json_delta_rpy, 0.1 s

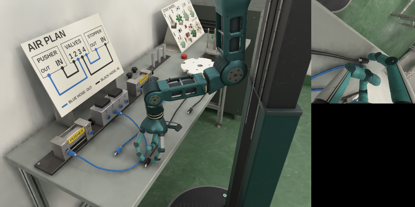R 296 108 837, 14 51 -85, 24 81 53, 34, tips 0 29 106, 20 12 153, -20 12 152. Base. Camera 210 793 1534, 7 -83 -56, -100 -6 -3

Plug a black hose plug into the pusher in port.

{"arm": {"position": {"x": -2.4, "y": 0.4, "z": 0.0}}}
